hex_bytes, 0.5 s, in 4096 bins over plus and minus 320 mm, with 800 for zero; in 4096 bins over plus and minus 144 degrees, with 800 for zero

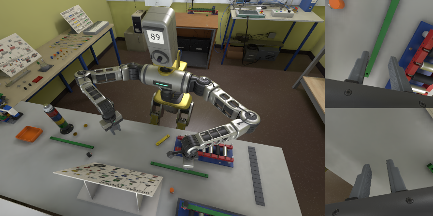R -296 737 492, 0 100 0, -72 0 -70, 28. L 95 770 304, 1 100 1, 12 -1 99, 36. Base. Camera 1665, -3 74 67, 100 4 0

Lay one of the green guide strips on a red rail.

800800800800800800BF386A7C67F680080285AAD0800800800
